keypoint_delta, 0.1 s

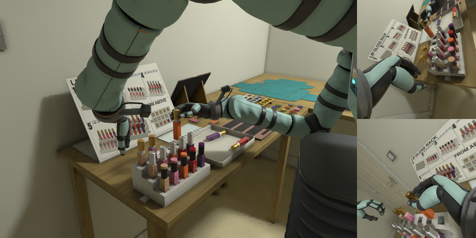R -5 287 751, -64 4 -76, -76 5 64, 12, tips 13 26 104, 18 50 106, 3 52 105. L -131 292 557, 0 100 0, 6 0 -100, 21, tips 13 -22 104, 18 -56 105, 4 -56 105. Base. Camera 466, 0 37 93, 100 0 0

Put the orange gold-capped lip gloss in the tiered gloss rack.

R478501472490500508509499493t502518494i499487495m500495498 L500500500501500496500500505t500500500i500500500m500500500
